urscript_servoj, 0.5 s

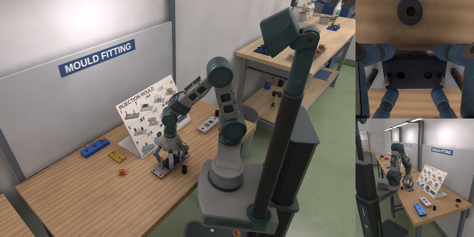R joints 94 -102 9 135 0 36 -4, 322 -129 883, 1 0 -100, 98 20 1, 82, tips 0 -51 157, 51 0 157, 0 51 157, -50 0 157. Torso joints 591. Base. Camera 154 794 1819, 11 -80 -59, -99 -14 -1
servoj([1.6448, -1.7738, 0.1616, 2.3529, -0.0048, 0.6197, -0.0687])
rq_move(124)
set_thumb([0.000, -0.051, 0.157])
set_index([0.051, 0.000, 0.157])
set_middle([0.000, 0.051, 0.157])
set_ring([-0.050, 0.000, 0.157])
set_torso([0.591])
set_base([0.000, 0.000, 0.0000])

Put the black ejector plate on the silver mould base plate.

servoj([1.6458, -1.7775, 0.0939, 2.3481, -0.0028, 0.6825, -0.0671])
rq_move(120)
set_thumb([0.000, -0.052, 0.157])
set_index([0.052, 0.000, 0.158])
set_middle([0.000, 0.052, 0.158])
set_ring([-0.052, 0.000, 0.158])
set_base([0.000, 0.000, -0.0002])
